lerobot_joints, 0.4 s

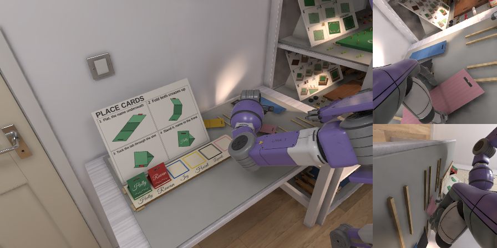R joints 24 80 -36 132 4 -7 -20, 421 -191 871, 86 6 -50, -9 99 -4, 0, tips 22 44 81, 17 48 125, 6 44 74, -10 40 66. L joints 81 21 -61 83 60 -60 -9, 562 -27 835, 1 -1 -100, -52 86 -2, 60, tips 15 -11 124, 21 -85 126, 4 -86 125, -12 -85 121. Torso joints 412. Base. Camera -77 703 1531, 71 -40 -58, -54 -84 -9
{"right_j1.pos": 24.0, "right_j2.pos": 80.4, "right_j3.pos": -35.8, "right_j4.pos": 132.0, "right_j5.pos": 3.9, "right_j6.pos": -6.9, "right_j7.pos": -20.0, "right_grip.pos": 0, "right_thumb_x.pos": 21.5, "right_thumb_y.pos": 44.0, "right_thumb_z.pos": 80.5, "right_index_x.pos": 17.1, "right_index_y.pos": 48.3, "right_index_z.pos": 124.7, "right_middle_x.pos": 5.9, "right_middle_y.pos": 43.8, "right_middle_z.pos": 74.4, "right_ring_x.pos": -9.7, "right_ring_y.pos": 39.8, "right_ring_z.pos": 66.4, "left_j1.pos": 81.4, "left_j2.pos": 21.0, "left_j3.pos": -61.3, "left_j4.pos": 83.0, "left_j5.pos": 60.3, "left_j6.pos": -60.1, "left_j7.pos": -9.2, "left_grip.pos": 62, "left_thumb_x.pos": 15.2, "left_thumb_y.pos": -10.9, "left_thumb_z.pos": 124.4, "left_index_x.pos": 21.2, "left_index_y.pos": -85.4, "left_index_z.pos": 125.5, "left_middle_x.pos": 4.2, "left_middle_y.pos": -86.1, "left_middle_z.pos": 125.2, "left_ring_x.pos": -12.4, "left_ring_y.pos": -84.9, "left_ring_z.pos": 121.3, "t1.pos": 411.9, "forward.pos": 0.0, "left.pos": 0.0, "turn_left.pos": 0.0}

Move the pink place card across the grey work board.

{"right_j1.pos": 24.0, "right_j2.pos": 80.4, "right_j3.pos": -35.8, "right_j4.pos": 132.0, "right_j5.pos": 3.9, "right_j6.pos": -7.0, "right_j7.pos": -20.0, "right_grip.pos": 0, "right_thumb_x.pos": 21.5, "right_thumb_y.pos": 44.1, "right_thumb_z.pos": 80.6, "right_index_x.pos": 17.0, "right_index_y.pos": 47.4, "right_index_z.pos": 124.0, "right_middle_x.pos": 5.9, "right_middle_y.pos": 43.7, "right_middle_z.pos": 75.0, "right_ring_x.pos": -9.7, "right_ring_y.pos": 39.8, "right_ring_z.pos": 66.4, "left_j1.pos": 81.4, "left_j2.pos": 20.8, "left_j3.pos": -61.3, "left_j4.pos": 82.9, "left_j5.pos": 59.9, "left_j6.pos": -60.2, "left_j7.pos": -8.7, "left_grip.pos": 62, "left_thumb_x.pos": 15.2, "left_thumb_y.pos": -8.9, "left_thumb_z.pos": 124.4, "left_index_x.pos": 21.2, "left_index_y.pos": -84.8, "left_index_z.pos": 125.5, "left_middle_x.pos": 4.2, "left_middle_y.pos": -84.7, "left_middle_z.pos": 125.2, "left_ring_x.pos": -12.5, "left_ring_y.pos": -85.3, "left_ring_z.pos": 121.3, "t1.pos": 411.9, "forward.pos": -0.2, "left.pos": -0.1, "turn_left.pos": 0.0}
